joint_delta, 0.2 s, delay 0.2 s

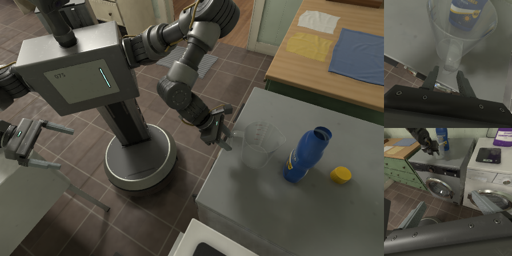R joints 91 40 -52 135 -66 5 -63, 428 -54 204, 23 79 -56, 97 -24 4, 110. L joints 137 35 -145 124 -79 -8 45, 497 455 78, 30 54 -79, 87 -49 0, 44. Torso joints 586. Camera 834 267 721, -56 10 -82, 28 96 -7

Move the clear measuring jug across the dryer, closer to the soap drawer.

R500499500500500500500500 L496511496490503488483500
